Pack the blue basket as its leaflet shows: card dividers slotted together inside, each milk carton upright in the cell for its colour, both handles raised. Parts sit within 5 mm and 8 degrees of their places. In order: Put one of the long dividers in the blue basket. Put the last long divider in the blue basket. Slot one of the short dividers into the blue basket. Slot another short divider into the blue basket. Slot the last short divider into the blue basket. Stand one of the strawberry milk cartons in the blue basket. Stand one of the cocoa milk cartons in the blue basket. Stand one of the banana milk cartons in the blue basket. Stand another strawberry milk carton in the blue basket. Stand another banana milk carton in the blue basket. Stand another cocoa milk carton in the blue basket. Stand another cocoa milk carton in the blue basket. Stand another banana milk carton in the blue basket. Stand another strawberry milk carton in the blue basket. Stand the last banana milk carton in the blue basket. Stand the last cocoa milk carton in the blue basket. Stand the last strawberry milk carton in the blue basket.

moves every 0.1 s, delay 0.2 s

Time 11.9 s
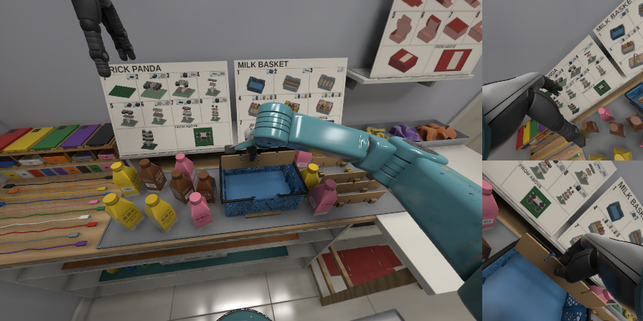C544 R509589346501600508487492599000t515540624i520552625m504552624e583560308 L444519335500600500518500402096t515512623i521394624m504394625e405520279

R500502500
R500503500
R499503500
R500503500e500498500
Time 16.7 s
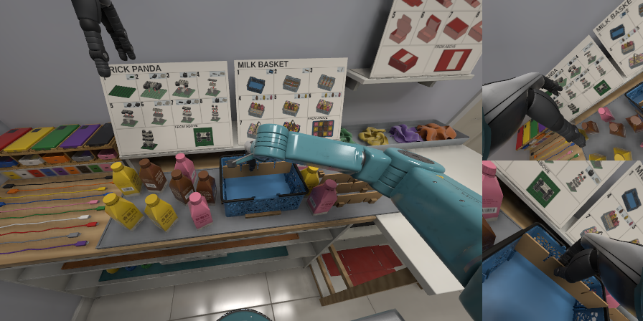C544 R509601346499600507487493599000t515540624i520552625m504552624e584565305 L444519334500600500518500402096t515512623i521394624m504394625e405520279

R499505501
R500505501
R500506500
R500506500
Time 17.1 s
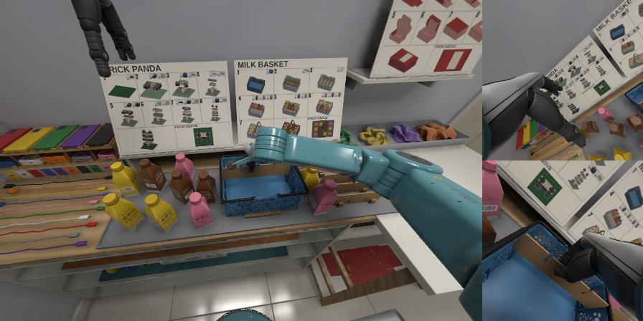C544 R509603346499600506487494599000t515540624i520552625m504552624e584566305 L444519334500600500518500402096t515512623i521394624m504394625e405520279

R500506500
R500506500
R500506500
R500504500
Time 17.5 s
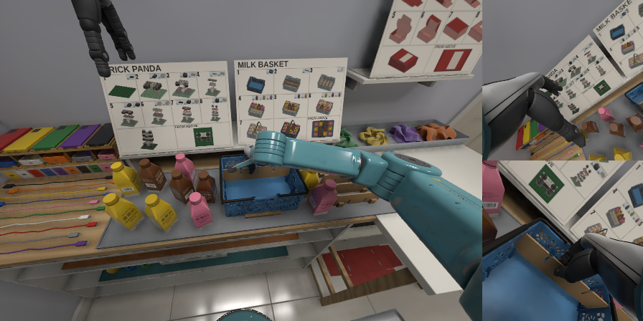C544 R509605346499600507487493599000t515540624i520552625m504552624e584567305 L444519335500600500518500402096t515512623i521394624m504394625e405520279

R500503500
R501502500
hold
hold
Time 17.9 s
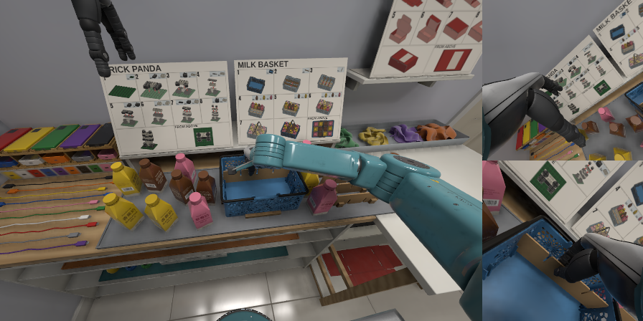C544 R509607346499600507487493599000t515540624i520552625m504552624e584568304 L444519334500600500518500402096t515512623i521394624m504394625e405520279

hold
R499502500
R499503500
R500505500
R500506500
